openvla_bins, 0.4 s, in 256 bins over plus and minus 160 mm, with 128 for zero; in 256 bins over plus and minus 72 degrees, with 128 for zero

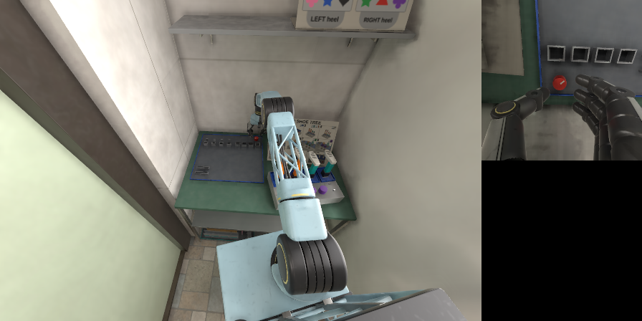R 118 -210 1309, -4 63 77, -100 -8 1, 45, tips 0 -35 176, 30 33 178, 0 33 178, -30 33 178. Base. Camera 951, 0 -64 -77

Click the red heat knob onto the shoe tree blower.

128 133 135 128 128 128 76 128 128 128 128 128 128 128 128 128 128 128 128 128 128 128
